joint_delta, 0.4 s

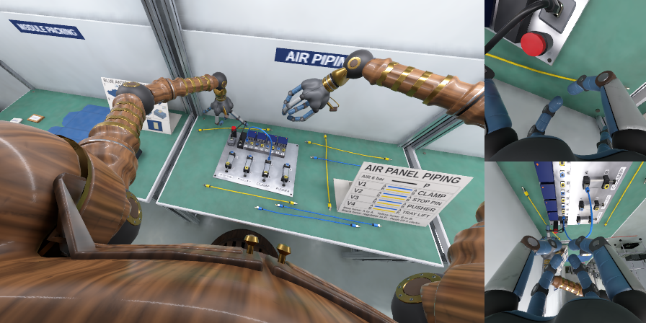R joints 43 91 -97 98 115 -57 -88, 706 -40 340, -3 58 -81, -69 58 44, 27, tips 0 -23 178, 23 0 179, 0 23 179, -23 0 179. L joints 38 76 -104 64 82 -71 16, 813 328 78, 0 1 -100, -97 23 0, 20, tips 0 20 163, 156 -19 145, 0 -20 163, -145 0 159. Torso joints 443. Base. Camera 104 17 871, 49 13 -86, 25 -97 0

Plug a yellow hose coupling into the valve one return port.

R500500500501500500500501t500501500i500500500m500500500r500500500 L508514513496509477497501t500500500i500510498m500500500r498500498 B500500500
